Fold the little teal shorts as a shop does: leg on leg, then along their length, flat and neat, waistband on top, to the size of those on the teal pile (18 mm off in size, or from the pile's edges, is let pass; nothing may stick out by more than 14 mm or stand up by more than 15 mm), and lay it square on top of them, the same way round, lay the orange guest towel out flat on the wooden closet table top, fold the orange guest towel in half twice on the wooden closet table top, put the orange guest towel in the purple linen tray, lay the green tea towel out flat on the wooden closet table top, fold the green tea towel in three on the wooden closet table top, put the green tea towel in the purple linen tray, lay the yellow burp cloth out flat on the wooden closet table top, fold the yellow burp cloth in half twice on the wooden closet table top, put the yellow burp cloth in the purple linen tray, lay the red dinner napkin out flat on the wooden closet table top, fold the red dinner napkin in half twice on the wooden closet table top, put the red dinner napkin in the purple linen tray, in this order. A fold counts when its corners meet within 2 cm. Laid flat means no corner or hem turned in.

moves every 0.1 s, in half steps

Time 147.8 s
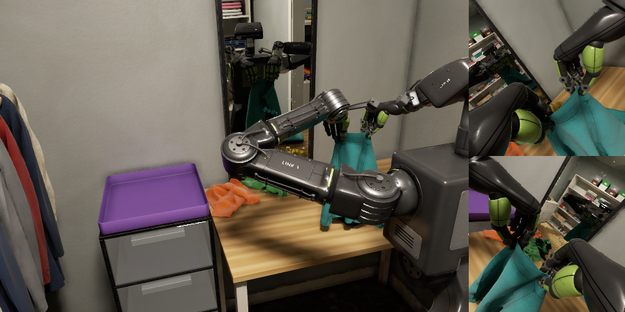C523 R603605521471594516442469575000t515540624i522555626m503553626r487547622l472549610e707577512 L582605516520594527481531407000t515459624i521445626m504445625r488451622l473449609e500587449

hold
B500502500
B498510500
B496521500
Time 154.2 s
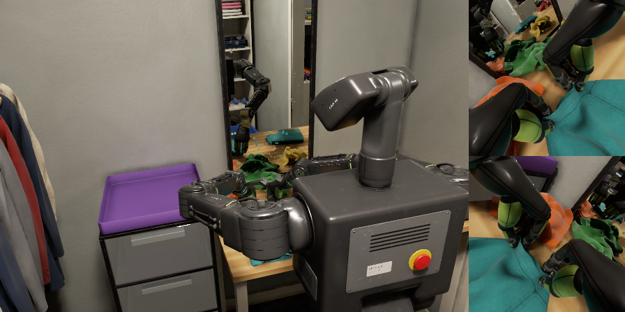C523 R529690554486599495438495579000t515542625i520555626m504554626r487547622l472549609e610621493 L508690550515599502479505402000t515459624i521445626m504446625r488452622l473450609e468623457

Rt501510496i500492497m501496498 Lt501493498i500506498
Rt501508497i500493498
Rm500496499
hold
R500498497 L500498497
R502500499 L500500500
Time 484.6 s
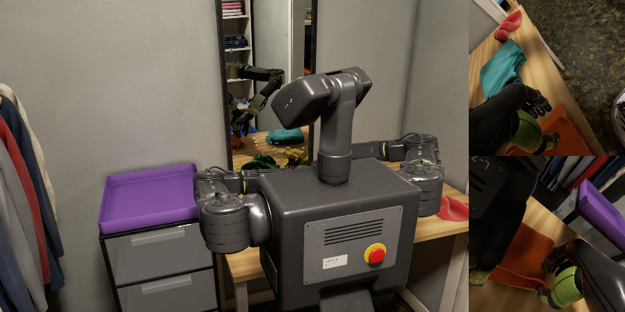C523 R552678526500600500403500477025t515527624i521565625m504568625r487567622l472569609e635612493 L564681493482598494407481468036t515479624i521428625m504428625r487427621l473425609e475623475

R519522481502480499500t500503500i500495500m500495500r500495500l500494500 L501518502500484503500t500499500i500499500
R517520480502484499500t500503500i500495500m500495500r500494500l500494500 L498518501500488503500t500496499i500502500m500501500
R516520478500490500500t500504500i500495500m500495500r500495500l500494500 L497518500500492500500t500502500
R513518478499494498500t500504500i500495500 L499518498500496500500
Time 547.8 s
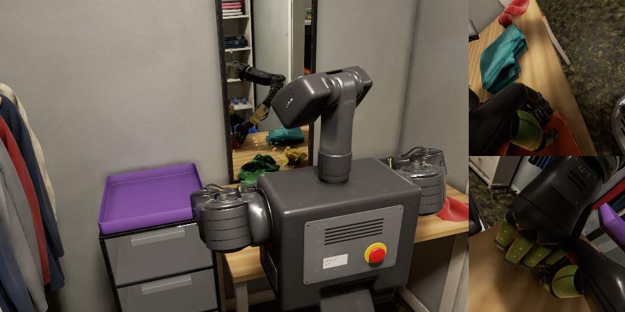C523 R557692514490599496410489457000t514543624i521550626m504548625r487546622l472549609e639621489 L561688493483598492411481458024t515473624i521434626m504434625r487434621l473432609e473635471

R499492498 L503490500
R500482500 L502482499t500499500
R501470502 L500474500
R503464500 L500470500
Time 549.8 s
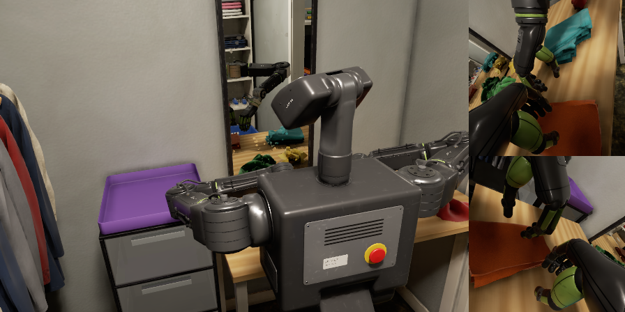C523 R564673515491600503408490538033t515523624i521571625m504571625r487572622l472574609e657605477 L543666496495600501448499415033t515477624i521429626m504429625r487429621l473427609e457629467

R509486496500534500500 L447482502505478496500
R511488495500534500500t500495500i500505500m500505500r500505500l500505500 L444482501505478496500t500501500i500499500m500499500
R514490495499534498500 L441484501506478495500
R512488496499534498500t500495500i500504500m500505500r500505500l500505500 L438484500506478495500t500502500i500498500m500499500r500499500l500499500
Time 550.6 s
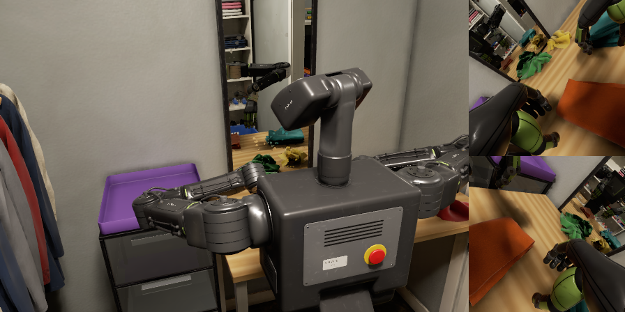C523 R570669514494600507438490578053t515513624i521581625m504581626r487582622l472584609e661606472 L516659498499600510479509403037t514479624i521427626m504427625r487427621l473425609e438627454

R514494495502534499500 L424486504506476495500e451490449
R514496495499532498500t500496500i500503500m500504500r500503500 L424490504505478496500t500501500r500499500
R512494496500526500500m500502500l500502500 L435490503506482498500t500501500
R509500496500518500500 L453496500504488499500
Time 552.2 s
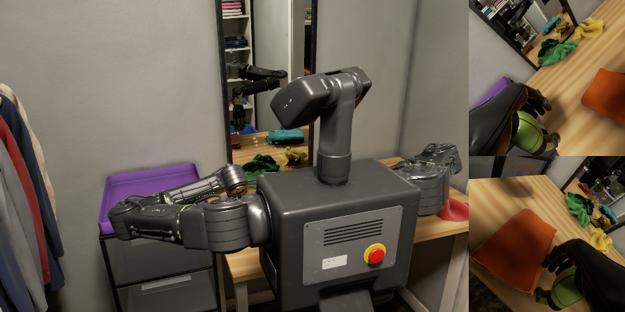C523 R560680492500600500456500590036t515521624i521572625m504572626r487571622l472574610e646617485 L499657500501599514496514401040t515480624i521426626m504426625r487425621l473423609e426624441

R484524475492498496500t500503500i500496500m500494500r500494500l500495500
R495524489l500495500
R501522494t500505500i500495500m500494500r500494500l500494500e497506502
R504520495t500505500i500496500m500494500r500494500l500494500
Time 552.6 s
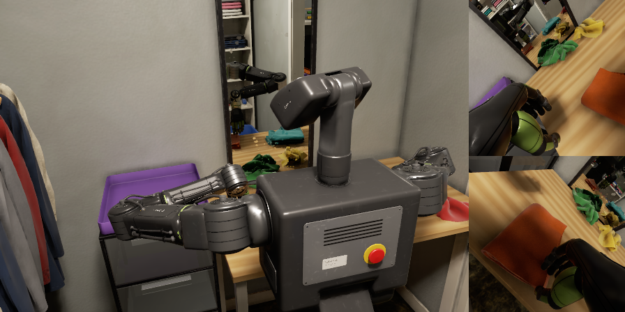C523 R559685490502600497456503590025t515525624i521566625m504564626r487563622l472566610e643620487 L499657500501599514496514401040t515480624i521426626m504426625r487425621l473423609e426625441

R503518498t500505500i500495500m500494500r500494500l500494500
R503516498t500505500i500495500m500494499r500494500l500494500
R504514499t500505500i500495500m500494500r500494500l500494500
R503510498t500505500i500495500m500494500r500494499l500494500
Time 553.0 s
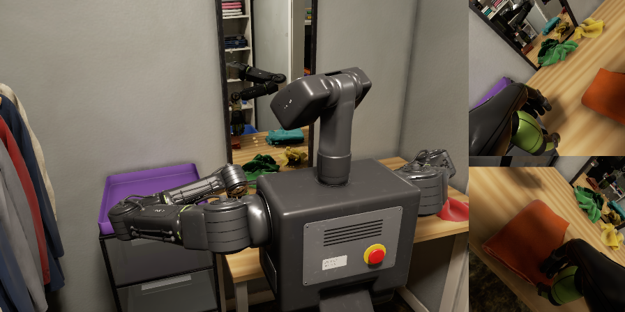C523 R560689490502600497456503590012t515531625i521560625m504557626r487555622l472558610e643622486 L499657500501599514496514401040t515480624i521426626m504426625r487425621l473423609e426625441

R502508496t500505500i500495500m500495500r500494499l500494500
Rt500506500i500494500m500494500r500494500l500494500
Rt500506500i500494500m500494500r500495500l501494500
Rt500506500i500494500m500494500r501496500l501495499
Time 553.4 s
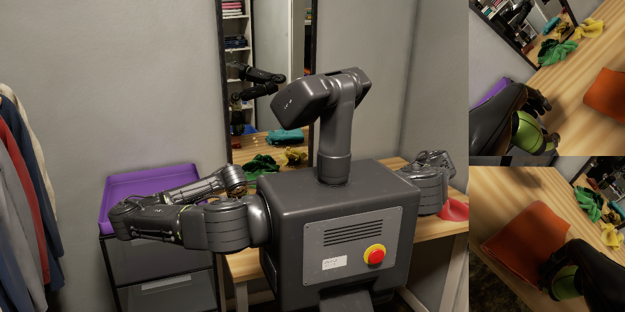C523 R560689490501600497456503590001t515537625i521555626m504551626r487548622l472551610e643622486 L499657500501599514496514401040t515480624i521426626m504426625r487425621l473423609e426625441

Rt500507499i500493499m500495499
Rt500507499i500492498
Rt500507499
R502500496
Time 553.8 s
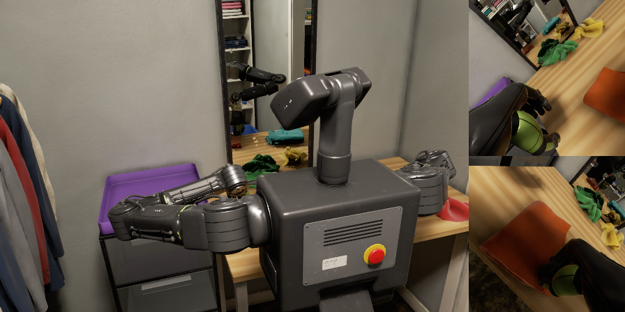C523 R560689490501600497456503590000t515541625i522549625m504548626r488547622l473549609e643622486 L499657500501599514496514401040t515480624i521426626m504426625r487425621l473423609e426625441

R500496497t500506500
R502488499t500507498i499495498m501497499
R500482497t501514495i498491497m501495498
R502474496t502521492i498488495m501494497
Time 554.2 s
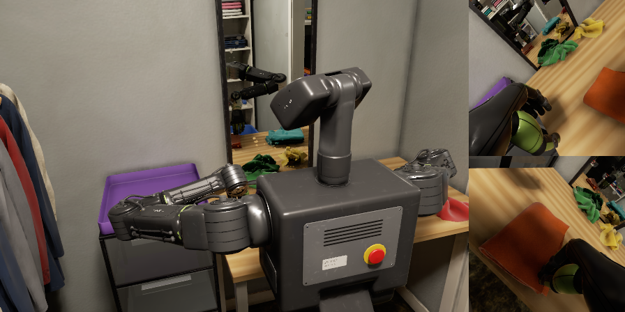C523 R560686489501600497456503590000t515544625i521549625m504547626r488547622l473549609e643621486 L499657500501599514496514401040t515480624i521426626m504426625r487425621l473423609e426625441

R502470496t502519492i498489495
R502468503503500500500t502512495i499496498m500499498r499503500l499503501
R504468509504502502500t501503498i500501499m500503499r499505500l499505501
R514466527508502504500t501484500i500513501m500517500r500516501l498517501
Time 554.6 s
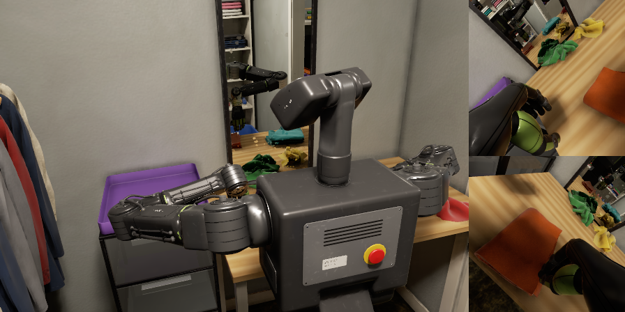C523 R561680491500600499456501590000t515545624i521551625m504550625r487551621l472553610e645618486 L499657500501599514496514401040t515480624i521426626m504426625r487425621l473423609e426625441

R527464544508502504500t501493500i500507500m500507500r500507500l500508500e542466472
R542460564509504506500t500483501i500512501m500515500r501510500l501513500e554460458
R550458575511504505500t500495500i500504500m500503500l501504499e555464450
R546464566508502504500t500485500i500515500m500513500r500511500l501514499
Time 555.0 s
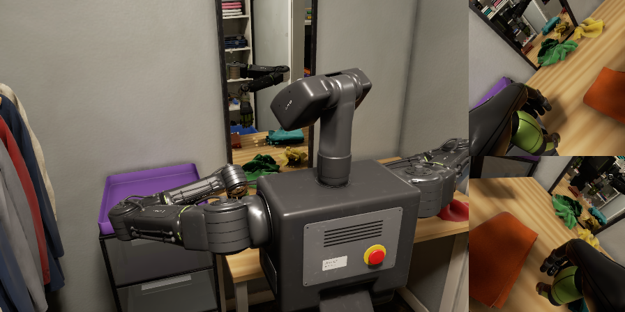C523 R569672506497600506458493591018t515530625i521562626m504564625r488563622l472566609e656611478 L499657500501599514496514401040t515480624i521426626m504426625r487425621l473423609e426625441

R532474551507502502500t500478500i500523500m500520500r500523500l500521500
R516488528l499519500
Rm500513500r500514500l500511499
Rr500505500
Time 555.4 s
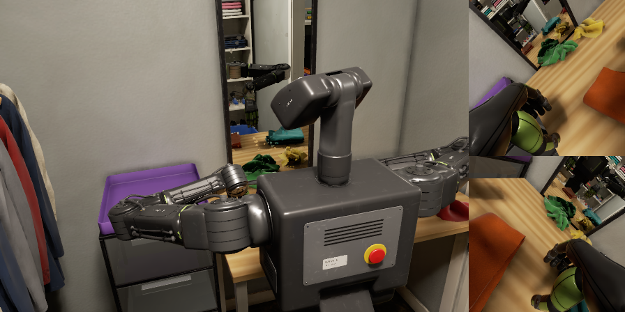C523 R572670511496600508459491591060t515510625i521585626m504584626r488584622l472587609e659609473 L499657500501599514496514401040t515480624i521426626m504426625r487425621l473423609e426625441

Rm500502500l501502500
hold
R500498497
R497498500501496502500l500499500 L505500496500502500500
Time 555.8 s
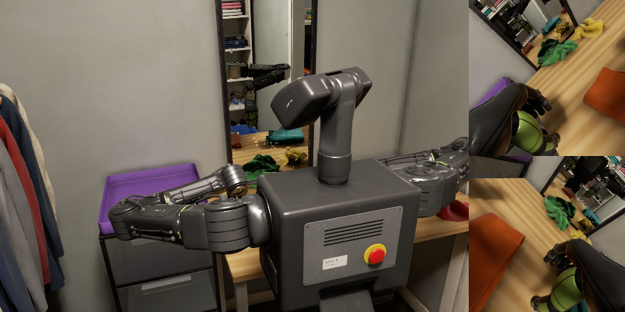C523 R572670511496600508459491591061t515509625i521585626m504585626r488585622l473588609e659609473 L499657500501599514496514401040t515480624i521426626m504426625r487425621l473423609e426625441

R489500505501488502500 L515502497498504501500
R481502511501480502500t500502500m500499500r500499500l500498500 L529504496498508501500
R473502517501472502500t501508500i500497500m500498500 L542506494498512501500
R468502521500468503500t500501500i500501500m500499500r500498500l500498500 L547506490498512501500
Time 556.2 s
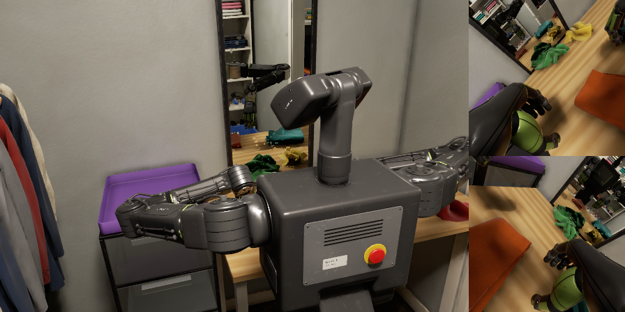C523 R568670514494600508444490582056t515513625i521584626m504584626r488585622l473586609e659609474 L506659499501599512489512401040t515480624i521426626m504426625r487425621l473423609e429626445

R468502521501466504500t500507499i500497499m500497499 L546506491497514500500
R470502520502466503500t500501500i500500499m500499500r500498500l500498500 L543506491497514500500
R470502517502466503500t500507500i500497500m500498500e484486519 L542506489497514502500
R470502517501466504500t500501500r500498500l500498500 L540504490497514502500e524498527
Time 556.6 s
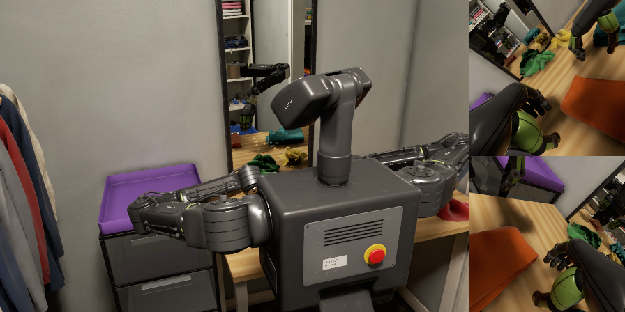C523 R561671518490599506425488565050t515517625i521582625m504582625r488583622l473584609e655607478 L516661497501600510479510403040t515480624i521426626m504426625r487425621l473423609e435628451

R472502516501466504500t500498500i500498500m500498500 L539504492497514500500e522498523
R473502514502466503500t500497500i500498500m500497500r500498500l500498500 L539504492497514500500e523500521
R478506514502466503500i500498500m500498500 L537504493497514500500
R479504515502466503500t500502500m500499500r500497500l500498500 L532500494498514501500
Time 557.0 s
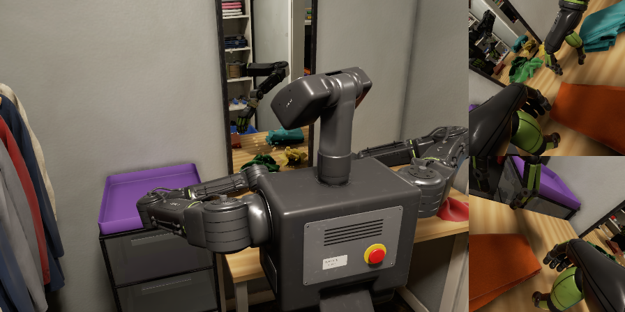C523 R556673522486599504412486544050t515515624i521580625m504580625r488581622l473582609e651603483 L524662496501600508469508405040t515480624i521426626m504426625r487425621l473423609e440628456

R481508514502466503500t500508499i500496500m500499500 L530504493497514502500
R479508513502466503500t500502500i500499500r500497500l500498500 L528504494497514500500
R480508510502466503500t500507499i500495499m500497499 L525504494497512500500
R481508509501466504500t500500501i500499500m500499500r500498500l500498500 L524502492498514501500
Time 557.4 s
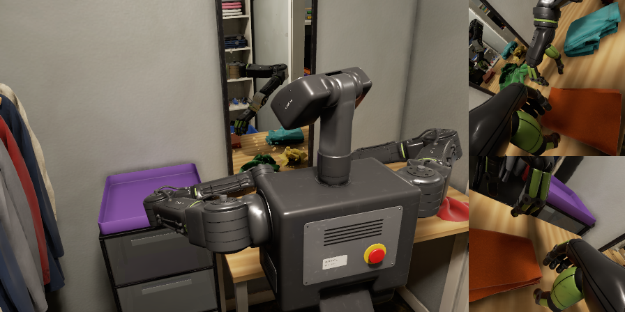C523 R551675525483599501404483521041t515521624i521576625m504578625r488577622l473580609e646606487 L530663495501600505459505409040t515480624i521426626m504426625r487425621l473423609e444628459

R483508507501464504500t500505500i500497500m500499500 L522500493498514501500
R485510506502464503500t500499500i500500501r500498500l500498500 L519502496497514500500
R486512505502466503500t500498500i500499500m500497500 L516502495497514500500
R488512504502466503500t500497500i500499500m500496500r500498499l500498500 L512500496496514501500
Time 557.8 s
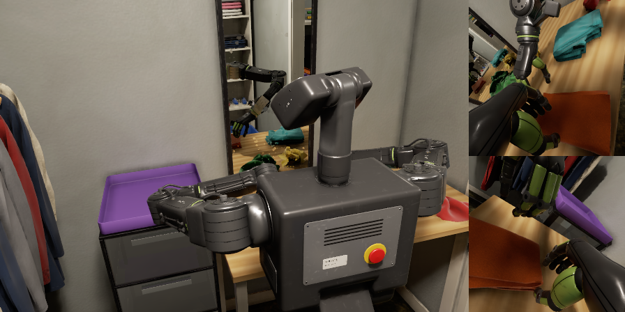C523 R548678527480598497402480496040t515520624i521575626m504576625r488576622l473577609e640615490 L534664494501600503450503414040t515480624i521426626m504426625r487425621l473423609e446628461

R490512503502466503500t500499500e466524518 L509500496496514501500
R492512503502466503500t500502500i500498500m500501500r500498500l500498500e463520517 L508500497498512501500
R494510502502466503500t500508499i500496499m500500499e462520516 L505498496498512501500
R497510500502470503500t500502500i500499500m500499500e467518512 L503496498498512501500
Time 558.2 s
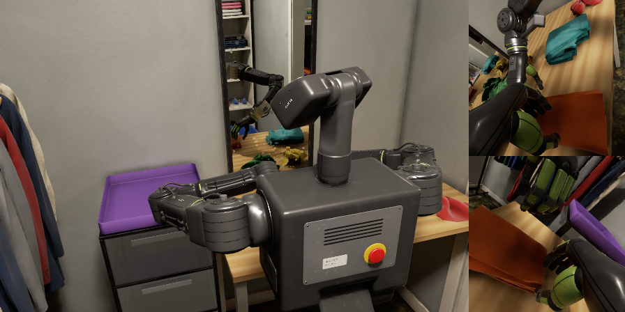C523 R547680528479597493407478471034t515524624i521572625m504575625r488573622l473576609e633620493 L536664494500600501442500419040t515480624i521426626m504426625r487425621l473423609e447627461

R499516498501480502500t500506499i500496500m500496500e474516509 L500500497497508500500
R499520498500490500500t500497501i500501501m500498501e482514506 L500500497
R499524498i500501500e487514502 L500498497500502500500
R499526498e490514500
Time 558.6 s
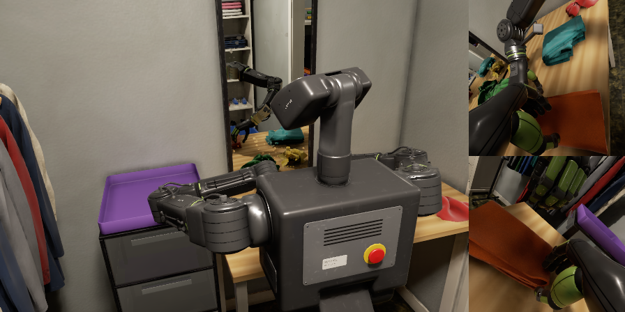C523 R547685528479597492409477464034t515523625i521572625m504572625r488573622l473575609e629623494 L536664494500600500439500421040t515480624i521426626m504426625r487425621l473423609e446627461

R500522497t500498500 L499498498
R500516497t500501500i500498500m500498500r500498500l500498500 L499500498
R499506498i500498500 L502500499498502501500
Rt500503500i500499500m500499500r500494500l500494500 L510502497497506502500
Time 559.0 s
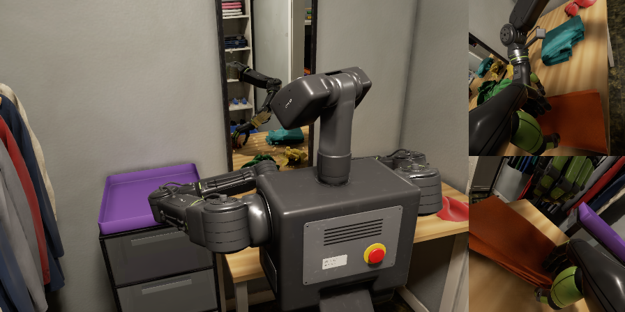C523 R547688528479597492409477465033t515523625i521571625m504571626r488571622l473574609e628625494 L537664494499600499438498421040t515480624i521426626m504426625r487425621l473423609e447627462

R498498497t500509498i500497499m500498499r500494500l500494500 L519506499496508505500
R495498496t500505500i500495500m500495500 L528510497496510505500
R493498498i500496500 L536514498495510504500
R492498496t500502500i500497500m500495500r500497500l500497500 L540516498495510504500
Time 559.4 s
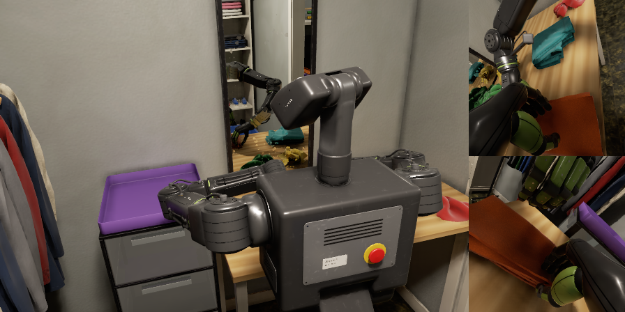C523 R546689528479597492409477465023t515528624i521567625m504567626r488566622l473568609e628625494 L543667494496600496433494426040t515480624i521426626m504426625r487425621l473423609e452627465

R494496495t500499500i500501500m500499500r500496500l500496500 L544516495496508505500
R494496495t500507498i500497499m500498499r500496500l500495500 L546514496496508505500
R492496496t501512497i500494499m500497499 L546516496495510504500e547498520
R492496496t501516495i500491498m500496498 L543516498495510504500
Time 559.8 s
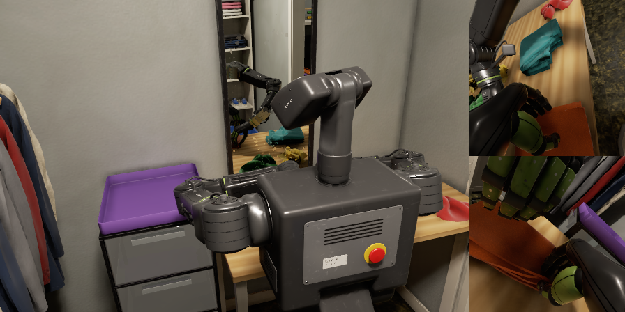C523 R544688527479597492409477465011t516537622i521562624m504563625r488562622l473563609e627625494 L553671494491599492428488432040t515480624i521426626m504426625r487425621l473423609e463628470

R492494496m500497499r500499500 L539514499496508505500
Rt501507498i500496499m500497500r500498500l500499500 L533512498496508505500
R495496496m500498500 L528508497497510502500
Rt501505499i499496499m500497500r500498500l500498500 L519504499497508502500
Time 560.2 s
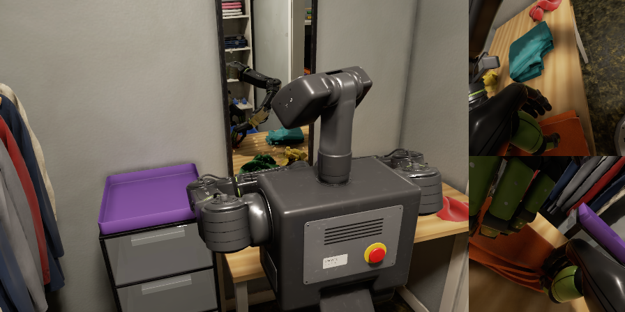C523 R543688527479597492409477465003t516542621i521560624m504561624r488560622l473562609e627625494 L560674494487599490424484437040t515480624i521426626m504426625r487425621l473423609e471628473

Rt500506498i499495499m500497499r500498500 L509500499497506502500
Rl500498500
R498498497500500503500t501507498i500494499m500497499r500498500 L499498498
R498496497499502506500l500498500 L499500498498500501500
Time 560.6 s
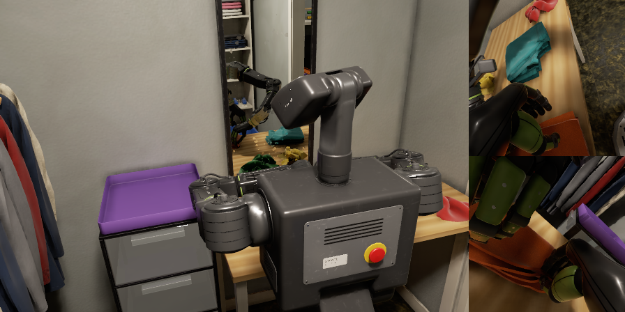C523 R543688527478597491410476465002t516542621i521559625m504560624r488558622l473560609e627625494 L561674494486598489423482439040t515480624i521426626m504426625r487425621l473423609e473628473

R499494496498502507500i500494498m500497499 L500502497498500504500
R496488495496502508500t501508497i500493498m500496499r500499500 L503502498
R495484494496502508500l500499500 L504502499500500503500
R492482493499502508500r500499500 L504504499497500502500
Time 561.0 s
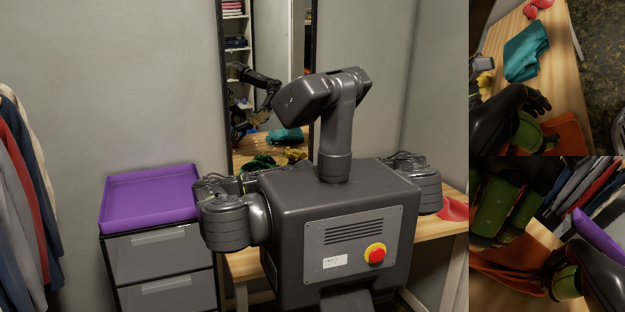C523 R543685526472595489410470467002t516543622i521559625m504559625r488556622l473558609e628626493 L562675494484598487423479439040t515480624i521426626m504426625r487425621l473423609e475627474

R491478494499502508500m500496499 L503506498497500502500
R490474493498502507500r500499500l500499500 L506508498
R490472490498502507500t501509497 L507510500500500503500
R490472490498502507500i499492498 L509508499498500504500
